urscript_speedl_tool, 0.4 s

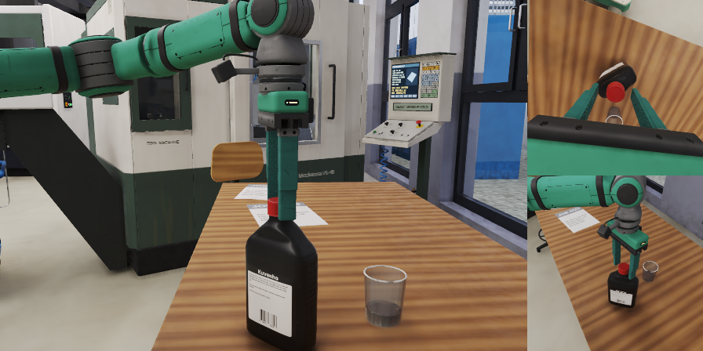R 25 154 617, 0 100 0, -18 0 98, 70. Camera 373, 0 17 98, 100 0 0

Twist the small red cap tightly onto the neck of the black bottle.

speedl(in_tool([0.001, -0.001, -0.002, 0.00, 0.00, 0.02]), a=5)
rq_move(115)
